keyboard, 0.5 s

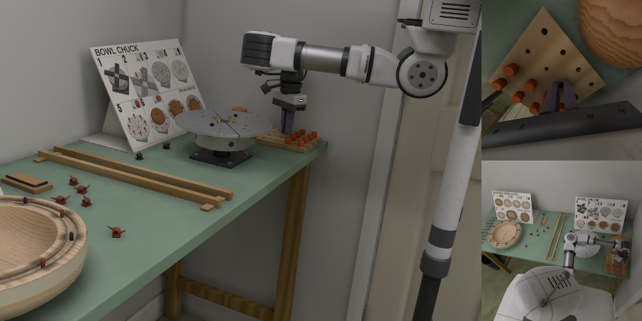R 179 436 1616, 1 100 0, -54 1 84, 10. Base. Camera 468, 3 32 95, 100 -8 0

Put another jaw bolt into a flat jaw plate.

> a1 r28 s1 q2 x10
